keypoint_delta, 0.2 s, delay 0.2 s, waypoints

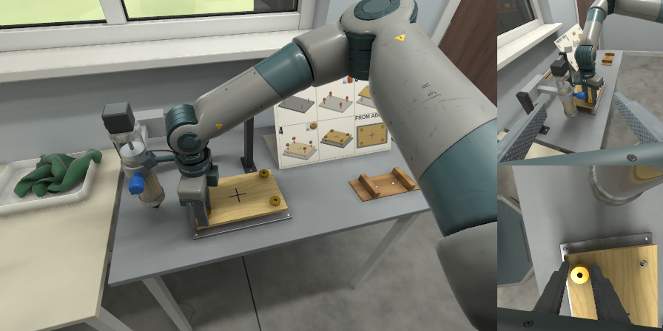R -109 516 358, 0 100 0, 3 0 100, 36. L -384 183 181, 71 44 55, 62 0 -79, 110. Base. Head -14 44. Camera 573, 0 70 72, 100 0 0

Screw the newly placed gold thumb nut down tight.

R502501501511499500487499498 L500500500501500501501500501 B500500500
